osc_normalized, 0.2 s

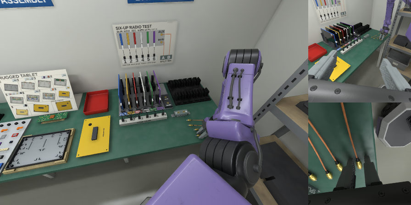R 201 -533 816, 21 31 -93, -83 56 0, 22. L 383 218 1187, 13 -95 -29, -98 -8 -18, 94. Base. Head -42 47. Camera 109 -53 1533, 51 -46 -73, -67 -74 0

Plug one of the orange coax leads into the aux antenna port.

[-0.002, -0.002, -0.001, 0.000, 0.000, 0.000, 1.00, 0.000, 0.000, 0.000, 0.000, 0.000, 0.000, -1.00, 0.000, 0.000, 0.000, 0.000, 0.000]
